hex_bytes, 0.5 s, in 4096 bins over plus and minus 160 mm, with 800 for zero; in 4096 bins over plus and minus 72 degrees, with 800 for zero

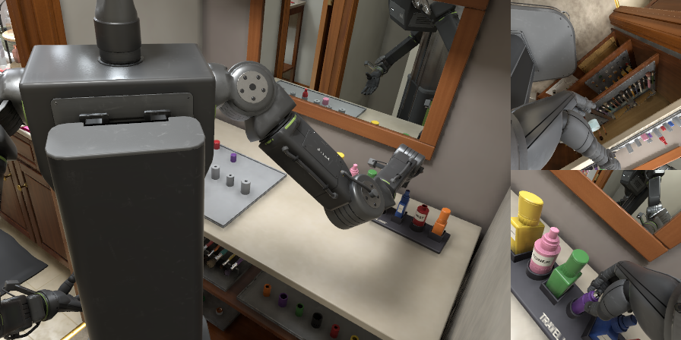R 444 715 997, -6 100 6, 45 -3 89, 12, tips 12 26 105, 20 51 106, 5 51 105, -8 36 47, -18 35 42. L -328 806 702, 52 -22 82, -22 -97 -12, 81, tips 13 10 103, 18 -89 104, 3 -90 105, -11 -90 102, -24 -88 86. Base. Camera 1621, 4 56 83, 100 -8 0

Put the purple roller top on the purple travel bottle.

8058097E37F38027FEFFF8008008008008008008008008008008008008008008008048027F6800800800000800800800800800800800800800800800800800800800800800800
